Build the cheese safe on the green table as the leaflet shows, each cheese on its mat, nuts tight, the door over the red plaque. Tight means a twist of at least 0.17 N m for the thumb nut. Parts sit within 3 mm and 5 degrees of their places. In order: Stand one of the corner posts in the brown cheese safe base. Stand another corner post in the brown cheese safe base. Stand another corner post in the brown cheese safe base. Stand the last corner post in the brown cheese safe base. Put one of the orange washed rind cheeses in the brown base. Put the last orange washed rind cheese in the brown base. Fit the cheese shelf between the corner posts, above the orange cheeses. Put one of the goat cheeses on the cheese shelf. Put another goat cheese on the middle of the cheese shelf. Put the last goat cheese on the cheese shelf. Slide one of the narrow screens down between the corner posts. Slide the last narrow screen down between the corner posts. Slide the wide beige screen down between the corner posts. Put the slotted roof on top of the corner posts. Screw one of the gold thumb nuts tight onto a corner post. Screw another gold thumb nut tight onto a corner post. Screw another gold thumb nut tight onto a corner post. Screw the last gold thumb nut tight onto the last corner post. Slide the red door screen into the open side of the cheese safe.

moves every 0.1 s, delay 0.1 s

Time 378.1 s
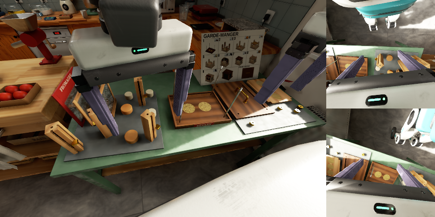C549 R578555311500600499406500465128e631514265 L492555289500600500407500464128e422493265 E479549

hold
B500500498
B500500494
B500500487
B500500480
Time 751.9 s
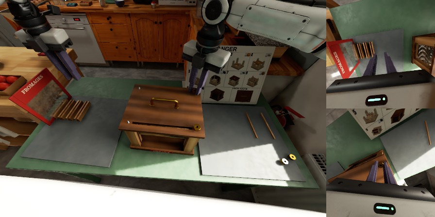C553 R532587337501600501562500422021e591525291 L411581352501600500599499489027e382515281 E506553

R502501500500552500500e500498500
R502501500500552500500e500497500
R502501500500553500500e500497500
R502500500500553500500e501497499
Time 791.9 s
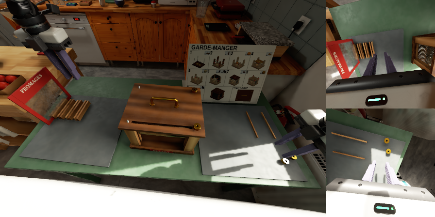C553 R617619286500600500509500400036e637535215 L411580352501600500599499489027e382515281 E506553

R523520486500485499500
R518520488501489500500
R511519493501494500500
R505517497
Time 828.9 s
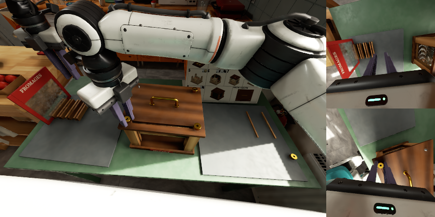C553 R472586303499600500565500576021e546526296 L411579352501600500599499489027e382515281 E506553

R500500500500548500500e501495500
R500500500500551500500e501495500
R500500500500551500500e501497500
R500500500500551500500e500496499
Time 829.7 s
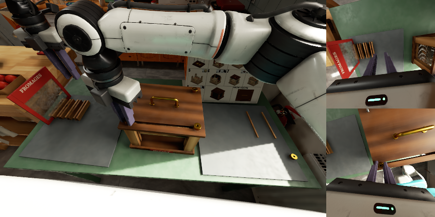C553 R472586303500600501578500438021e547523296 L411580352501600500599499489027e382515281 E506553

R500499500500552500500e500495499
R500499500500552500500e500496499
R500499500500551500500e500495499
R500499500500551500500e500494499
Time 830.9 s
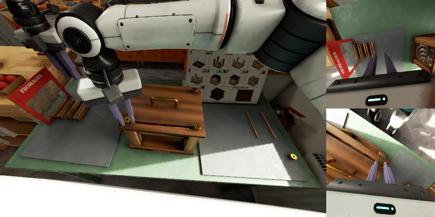C553 R472586304500600499401500488021e546515294 L411580352501600500599499489027e382515281 E506553

R500499500500551500500e500492498
R500499500500552500500e499491497
R500499500500552500500e499491497
R500499500500551500500e500491497
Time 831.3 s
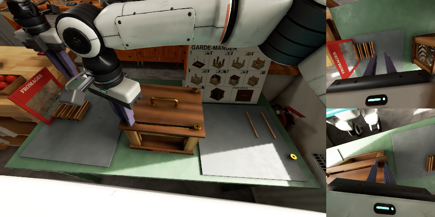C553 R472587303500600499422500562021e546512293 L411580352501600500599499489027e382515281 E506553

R500499500500543500500e500492497
R500499500500528500500
R500499500500516500500
R500499500500510500500
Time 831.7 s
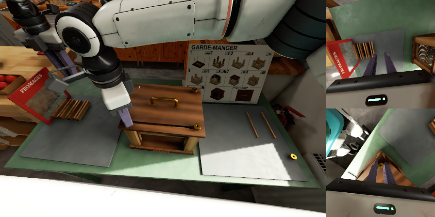C553 R472587303499600499458500591021e545510292 L411580352501600500599499489027e382515281 E506553

R500499500500505500500
R500499500500502500500
hold
hold
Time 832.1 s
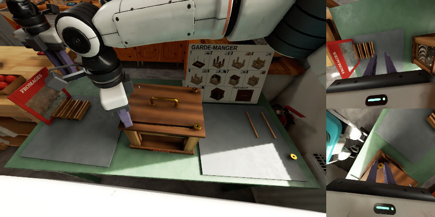C553 R472587303499600500463500593021e545509292 L411580352501600500599499489027e382515281 E506553

R500499500500500500514
hold
hold
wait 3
R500500500500488500500
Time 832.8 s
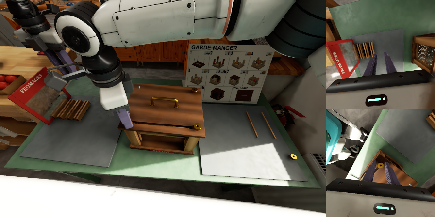C553 R472586303499600500463500593035e545509292 L411580352501600500599499489027e382515281 E506553

R500500499500468500500
R500500500500454500500e502507503
R500500500500450500500e501507502
R500500500500449500500e501508502
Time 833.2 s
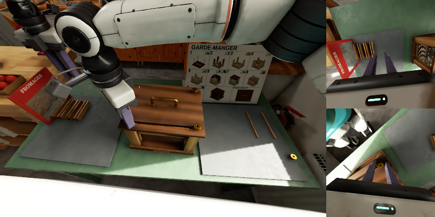C553 R472586303499600499422500563035e546513293 L411580352501600500599499489027e382515281 E506553

R500501500500449500500e501508503
R500500500500450500500e501507503
R500500500500450500500e500508502
R500500500500449500500e500508501
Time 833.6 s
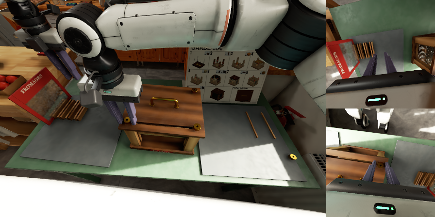C553 R472587303500600499400500491035e546516294 L411580352501600500599499489027e382515281 E506553

R500500500500449500500e500507501
R500500500501450500500e500506502
R500500500501450500500e500506502
R500501500500449500500e499506501
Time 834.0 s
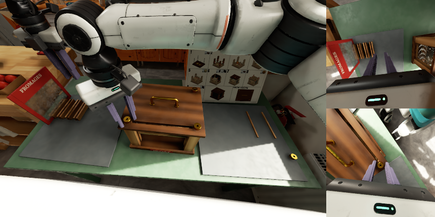C553 R471586303500600500435500424035e547519295 L411580352501600500599499489027e382515281 E506553

R500500501500449500500e499506501
R500499501500450500500e499505501
R501500500501450500500e500504501
R500501499501449500500e500505501
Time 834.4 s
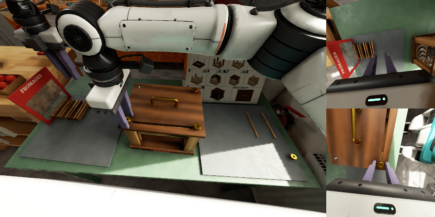C553 R471586303500600500506500400035e547521296 L411580352501600500599499489027e382515281 E506553

R500500500500449500500e499504501
R500500500500449499500
R500500500500449500500
R499500501500450500500
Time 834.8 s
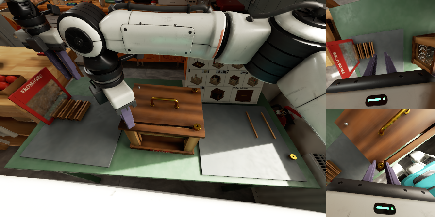C553 R471587303501600501575500433035e546524296 L411580352501600500599499489027e382515281 E506553

R500500501501450500500e500502500
R500500500500449500500e500501500
R500500500500449500500e500502500
R500500500500450500500e500503500
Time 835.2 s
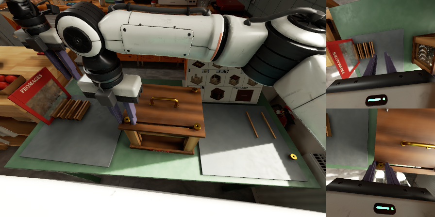C553 R472586303500600501600500504035e546525296 L411580352501600500599499489027e382515281 E506553

R500500499500450500500e501503500
R500499499500449500500e500503501
R500500500500449500500e501504501
R500501500500461500500e501502500
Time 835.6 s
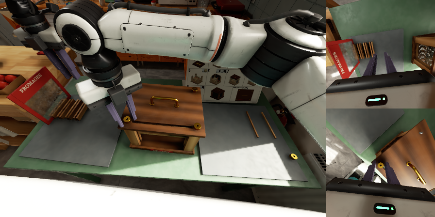C553 R472587303499600501569500572035e546527296 L411580352501600500599499489027e382515281 E506553

R500501500500481500500
hold
hold
R500500500500501500493
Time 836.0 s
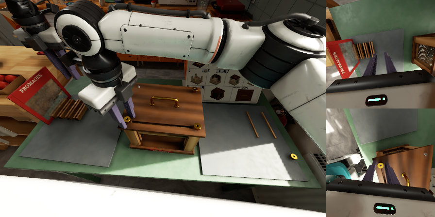C553 R472586303499600501547500588035e546526296 L411579352501600500599499489027e382515281 E506553

hold
hold
R500500500500500500504
R500500500500500500493
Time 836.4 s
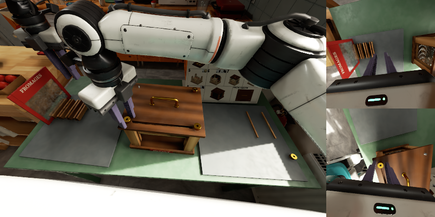C553 R472586303499600501548500588028e546526296 L411580352501600500599499489027e382515281 E506553

hold
hold
R500500499500500500493
R500500500500500500493
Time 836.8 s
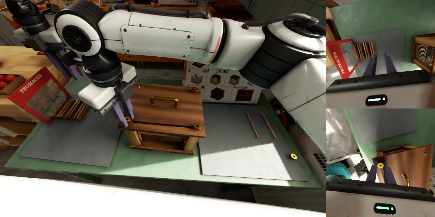C553 R472586303499600501548500588022e546526296 L411580352501600500599499489027e382515281 E506553

hold
R500500500500504500493
R500500500500522500500
R500500500500542500500
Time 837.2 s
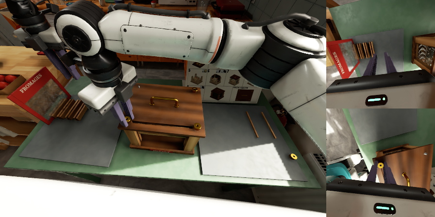C553 R472586303499600501554500584021e546526296 L411580352501600500599499489027e382515281 E506553

R500500500500551500500e501496500
R500500500500553500500e501496500
R500500500500553500500e501496499
R500500500500553500500e501496499
